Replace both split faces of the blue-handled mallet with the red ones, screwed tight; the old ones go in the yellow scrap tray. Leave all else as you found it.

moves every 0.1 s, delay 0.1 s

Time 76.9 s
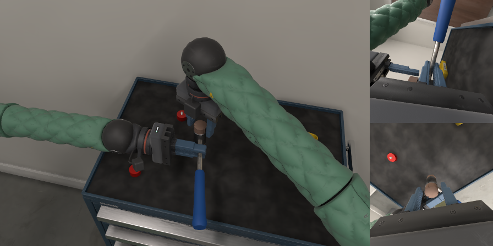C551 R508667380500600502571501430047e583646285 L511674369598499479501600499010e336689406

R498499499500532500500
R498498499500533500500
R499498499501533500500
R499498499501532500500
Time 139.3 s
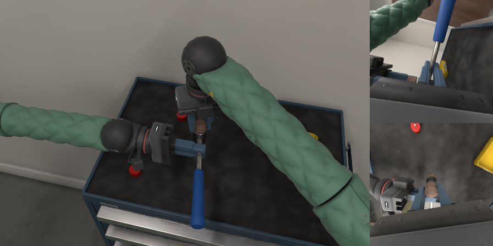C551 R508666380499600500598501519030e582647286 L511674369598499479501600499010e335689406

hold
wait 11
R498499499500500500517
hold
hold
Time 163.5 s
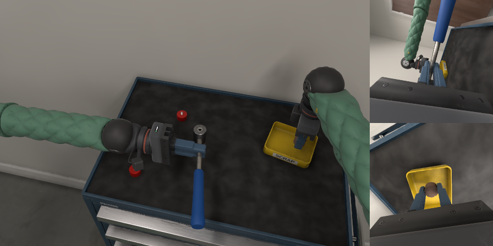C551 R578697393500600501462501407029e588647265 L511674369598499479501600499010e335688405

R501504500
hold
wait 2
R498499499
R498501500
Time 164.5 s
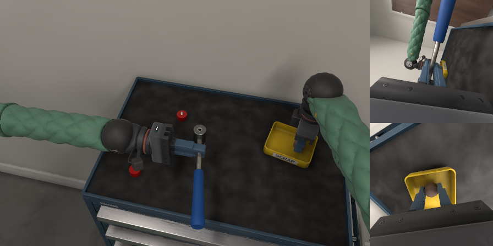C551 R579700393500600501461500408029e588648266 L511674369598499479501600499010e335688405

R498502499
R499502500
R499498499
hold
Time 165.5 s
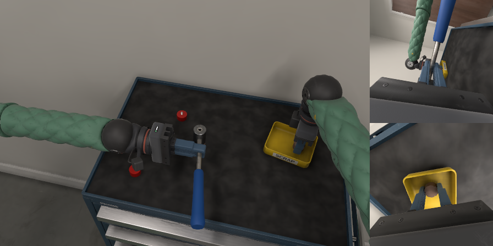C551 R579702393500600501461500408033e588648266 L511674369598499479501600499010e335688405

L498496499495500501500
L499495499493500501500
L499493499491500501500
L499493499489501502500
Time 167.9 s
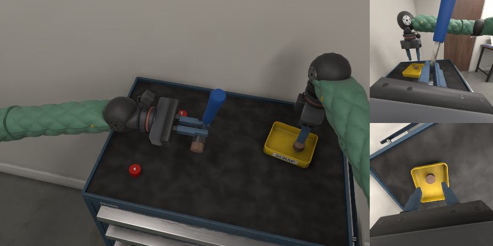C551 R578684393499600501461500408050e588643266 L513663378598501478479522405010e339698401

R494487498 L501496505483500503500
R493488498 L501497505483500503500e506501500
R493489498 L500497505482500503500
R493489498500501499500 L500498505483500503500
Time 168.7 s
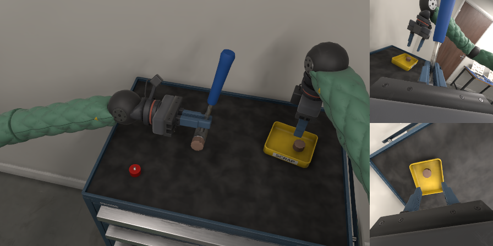C551 R573677392500600501460501408050e589641267 L515663383597501477479470407010e342702399

R490487498500501500500 L500500505483500503500
R490488498 L500500505483500503500
R491489498 L500500505483500503500
R491489498 L500501504484500503500
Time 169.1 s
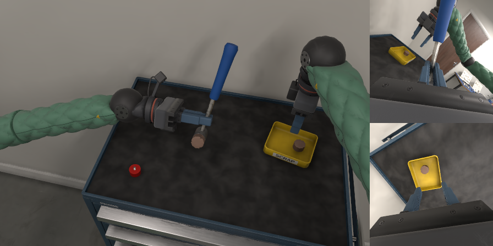C551 R570672392500600501459501409050e588640267 L515664386597501477481446418010e342704398

R491489498500501500500 L500502504483500503500
R491489497 L500501504484500503500
R491488497 L500502503483500503500
R492488497 L500502502484500503500
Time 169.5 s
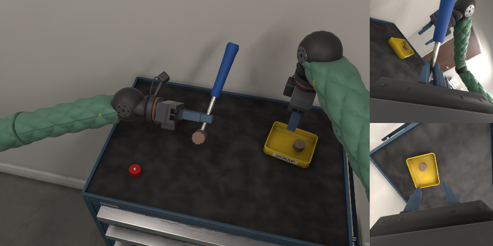C551 R567669391500600501458501409050e588639267 L516666388597501477485426434010e343706397

R492489498500501500500 L500504502483500503500
R492489498 L500503503484500503500
R491488498 L500504502484500503500
R491488498 L499503502484500503500
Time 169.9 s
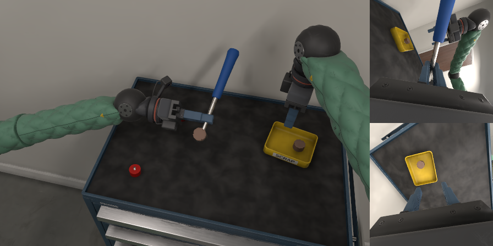C551 R564665390500600501457501410050e588637268 L516669390597501477490411455010e343707396

R491488498 L499504501484500503500
R491488498501501500500 L499504501484500503500
R490488498 L499504500483500503500
R491490498500501500500 L499503500485500503500
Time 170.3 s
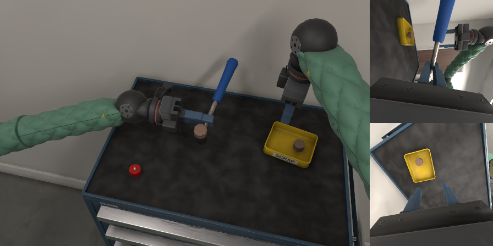C551 R561661390500600502456502410050e588636269 L517672391597501476495402479010e343708395

R492491498 L499503499488500502500
R494492498 L499502499490500501500
R495493498 L499502499491500501500
R496494498 L498500499494499501500
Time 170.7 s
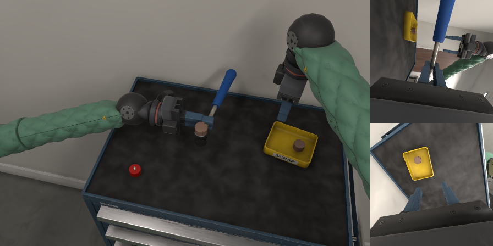C551 R559658389500600501456501410050e588635269 L517674391597500476499400496010e343709394

R497496499 L498499499496499501500
L498498499499500500500
L499497499e508508495
Re499499505
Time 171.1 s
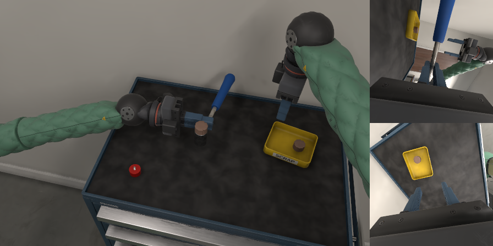C551 R558658389500600501456501410050e588635270 L517674391597501476501400500010e342709395

hold
hold
hold
hold
R492497498e498507508 Le506507501
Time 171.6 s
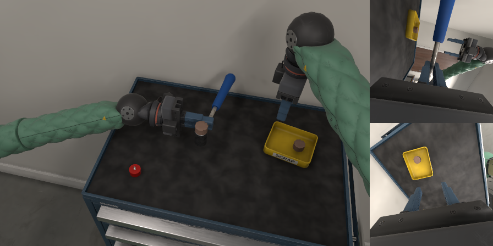C551 R558658389500600501456501410050e588634269 L517674391597501477501400500010e342709394

R486497496
R478497496
R473496496 L498494499501500499500
R464498493 L498497498
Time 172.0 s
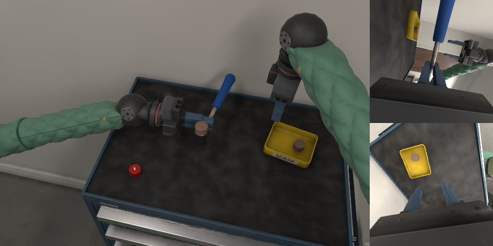C551 R553657389500600501456501410050e588636271 L517674392597501477501400500010e343710395

R459499491
R455498491
R454497492
R453496492
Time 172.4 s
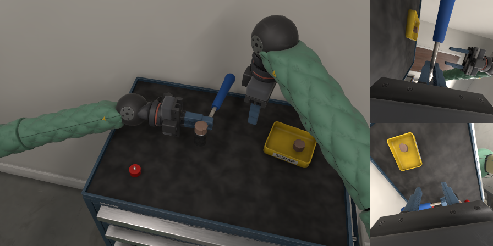C551 R536657386501600501456501410050e587636274 L517674391597500476501400501010e343710395

R454496492e494498518
R454496492e494487517
R456497493e494485517
R463500493
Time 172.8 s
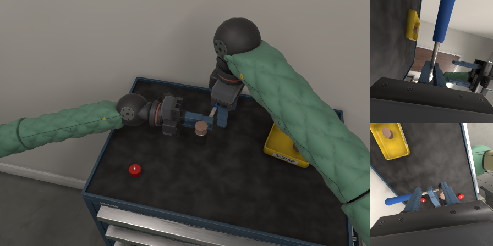C551 R518656383501600501456501410050e585631280 L517674391597500476501400501010e343710395

R472506493
R483510495
R491510497
R495506498
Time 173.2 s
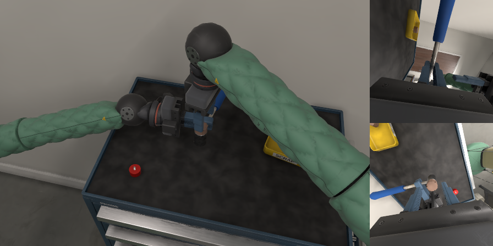C551 R509659381500600501456501410050e584632283 L517674391597500476501400501010e343709395

R497501499
R498498499
hold
hold
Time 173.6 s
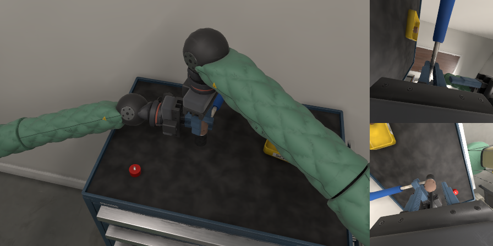C551 R508661381500600501456501410050e584633283 L517674391597500476501400501010e343709395

hold
R499506500500500500496
R499513501500500500492
R499517501
R498515501
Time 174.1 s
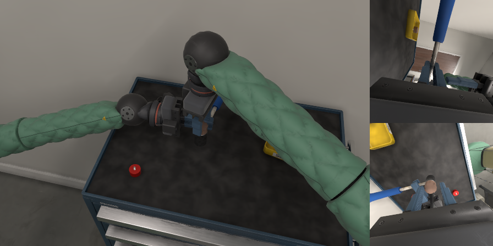C551 R508665381500600501456501410042e584635282 L517674391597500476501400501010e343709395

R498509501
R498502500
hold
R498498499500500500460
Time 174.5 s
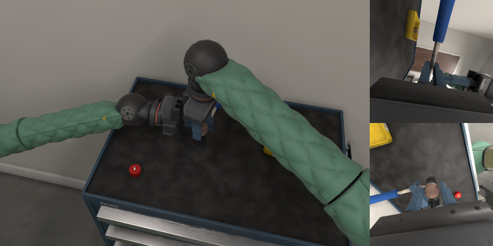C551 R508668382500600501456501410042e584636282 L517674391597500476501400501010e343709395

R498498499500500500460
R499498499500500500460
hold
hold
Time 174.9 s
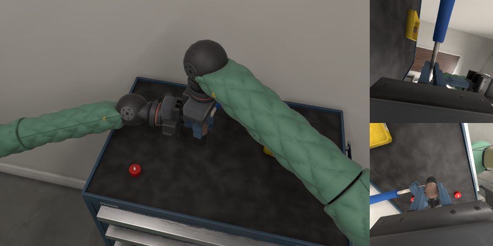C551 R508668382500600501456501410032e584636282 L517674391597500477501400501010e343709395

R498498499
hold
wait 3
R499498499500500500515
R498498499500500500505
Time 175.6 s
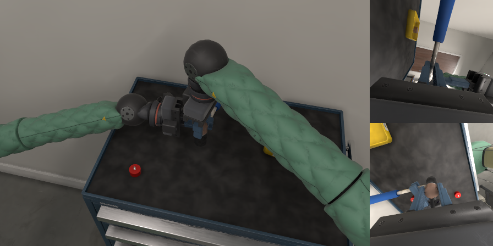C551 R508668382500600501456501410037e584636282 L517674391597500477501400501010e343709395

hold
hold
hold
hold
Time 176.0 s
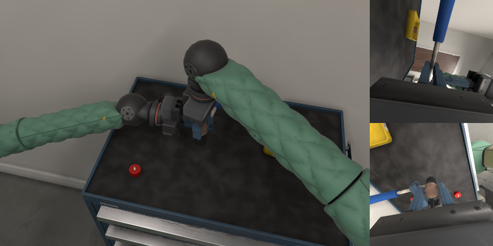C551 R508668382500600501456501410037e584636282 L517674391597500476501400501010e343709395

R499497499
R499495499
R498495500
R498496500
hold
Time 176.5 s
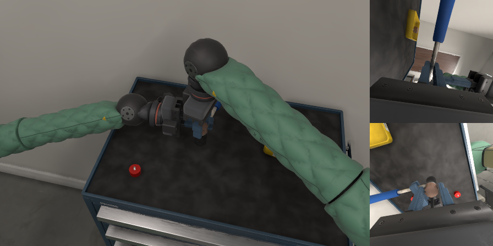C551 R508667382500600501456501410037e584636283 L517674391597500476501400501010e343709395

R499498499500500500463
hold
hold
hold
hold
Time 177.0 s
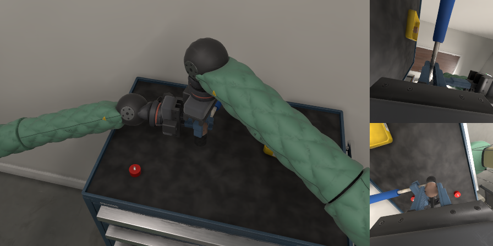C551 R508667382500600501456501410029e584636283 L517674391597500476501400501010e343709395

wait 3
R498498499500497500500
R498498499500494500500
R498498499500492500500
R498498498500493500500e499499503 Le507506497
R498498498500495500500
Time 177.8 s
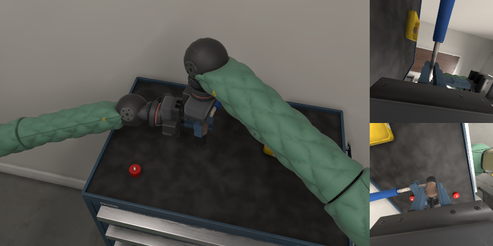C551 R508667382500600501462501407029e584636282 L517674391597500477501400501010e342709395

hold
R498498499
hold
R498498499500498500500
R498498499500495500500
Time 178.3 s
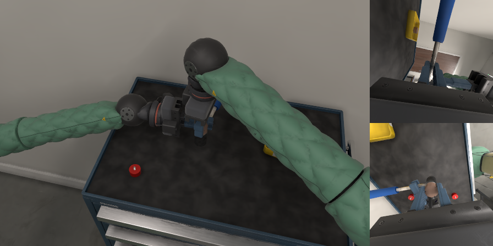C551 R508667382500600501465501406029e584635282 L517674391597500477500400500010e342709395

R498498498500492500500
R498498498500490500500
R498498498500490500500
R498498499500492500500
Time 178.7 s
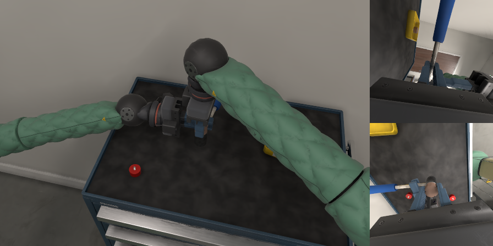C551 R508667381500600501476501403029e584635282 L517674391597500477500400500010e342709395

hold
hold
hold
R499498498500492500500
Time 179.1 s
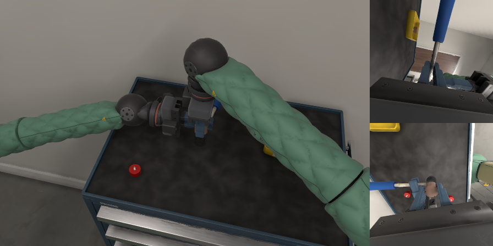C551 R508667382500600501479501402029e584636282 L517674391597500477500400500010e342709395

R499498498500485500500
R498498499500481500500
R498498499500481500500
R498498499500481500500
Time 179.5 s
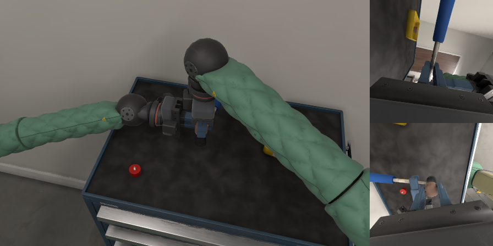C551 R508667381499600501502501400029e584636283 L517674391597500477501400500010e343709395

R498498499500482500500
R498498499500482500500
R498498499500482500500
R498498498500488500500
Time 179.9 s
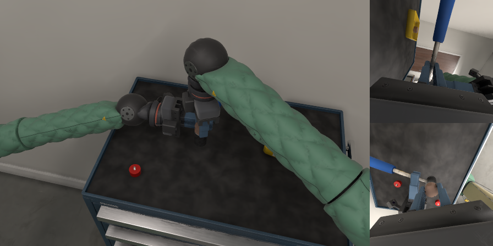C551 R508667381499600501527501404029e584637283 L517674391597500476501400500010e343709395

hold
hold
R498498499
R498498499500500500505
hold
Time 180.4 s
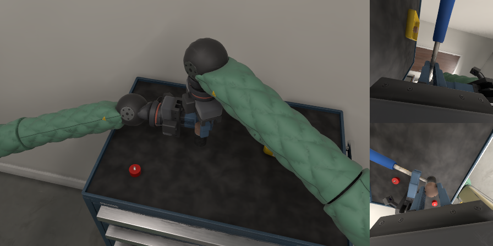C551 R508667381499600501531501405029e584637283 L517674391597500476501400500010e343709395

hold
R499498499
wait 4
R498498500
hold
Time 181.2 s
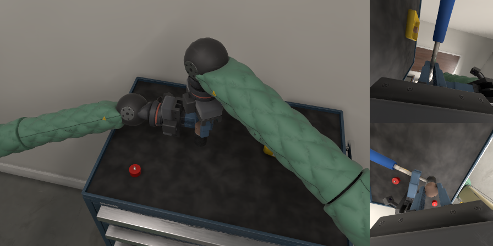C551 R508667381499600501531501405030e584637283 L517674391597501476501400500010e343709395

hold
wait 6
R498498499500497500500
R498498499500491500500
R498498499500486500500
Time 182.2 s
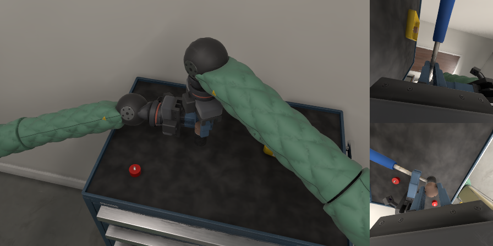C551 R508667381499600500533501406030e584637283 L517674391597500476501400501010e343709395

R499498499500483500500
R499498499500483500500
R499498499500484500500
R498497499500484500500
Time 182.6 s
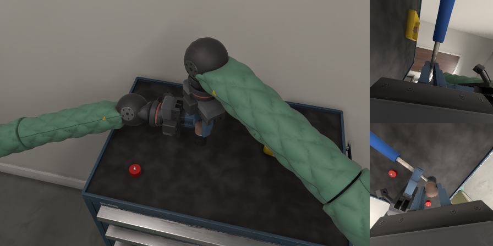C551 R508667381499600500554501416030e584638283 L517674391597501477501400501010e343709395

R498497499500483500500
R498498499500483500500
R498498499500484500500
R499498499500484500500
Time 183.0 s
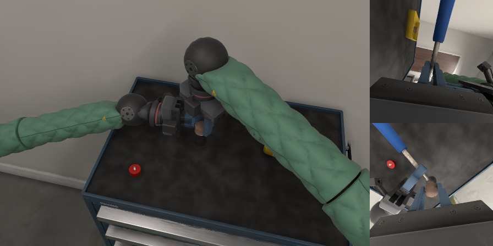C551 R508667381499600500572501431030e584638283 L517674391597501477501400500010e343709395

R499498499500484500500
R499498499500484500500
R498498499500484500500
R498498499500484500500
